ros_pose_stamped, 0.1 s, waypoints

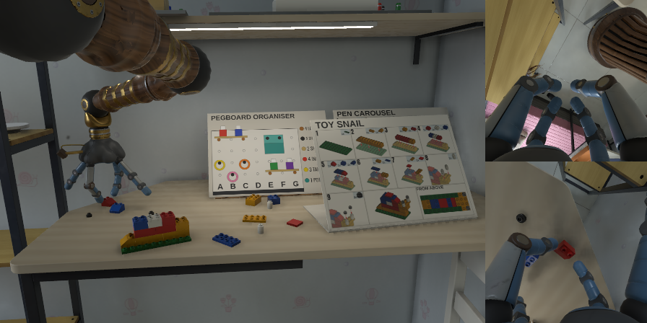R 733 115 35, 0 0 -100, 99 -12 0, 47, tips 0 -33 179, 146 0 157, 0 33 179, -146 0 158. L 386 428 294, 0 0 -100, 0 -100 0, 30, tips 0 25 178, 25 0 178, 0 -25 178, -25 0 178. Camera -227 -487 374, 96 17 -23, 17 -99 -2
right_pose: {position: {x: 0.7334, y: 0.1151, z: 0.0347}, orientation: {x: 0.748, y: 0.664, z: -0.003, w: 0.000}}
right_gripper: {position: 0.0468}
right_thumb: {thumb_x: 0.0000, thumb_y: -0.0332, thumb_z: 0.1786}
right_index: {index_x: 0.1458, index_y: -0.0001, index_z: 0.1573}
right_middle: {middle_x: -0.0002, middle_y: 0.0332, middle_z: 0.1787}
right_ring: {ring_x: -0.1458, ring_y: 0.0003, ring_z: 0.1578}
left_pose: {position: {x: 0.3864, y: 0.4283, z: 0.2943}, orientation: {x: -1.000, y: 0.002, z: -0.001, w: 0.001}}
left_gripper: {position: 0.0296}
left_thumb: {thumb_x: 0.0000, thumb_y: 0.0245, thumb_z: 0.1785}
left_index: {index_x: 0.0247, index_y: 0.0000, index_z: 0.1783}
left_middle: {middle_x: 0.0000, middle_y: -0.0247, middle_z: 0.1783}
left_ring: {ring_x: -0.0247, ring_y: 0.0000, ring_z: 0.1784}

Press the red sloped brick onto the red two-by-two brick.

right_pose: {position: {x: 0.7334, y: 0.1146, z: 0.0274}, orientation: {x: 0.747, y: 0.664, z: -0.002, w: 0.001}}
right_gripper: {position: 0.0467}
right_thumb: {thumb_x: 0.0000, thumb_y: -0.0324, thumb_z: 0.1777}
right_index: {index_x: 0.1452, index_y: -0.0001, index_z: 0.1581}
right_middle: {middle_x: -0.0002, middle_y: 0.0328, middle_z: 0.1779}
right_ring: {ring_x: -0.1452, ring_y: 0.0003, ring_z: 0.1578}
left_pose: {position: {x: 0.3867, y: 0.4284, z: 0.2946}, orientation: {x: -1.000, y: 0.002, z: -0.001, w: 0.001}}
left_gripper: {position: 0.0299}
left_index: {index_x: 0.0251, index_y: 0.0000, index_z: 0.1785}
left_middle: {middle_x: 0.0000, middle_y: -0.0251, middle_z: 0.1785}
left_ring: {ring_x: -0.0251, ring_y: 0.0000, ring_z: 0.1785}
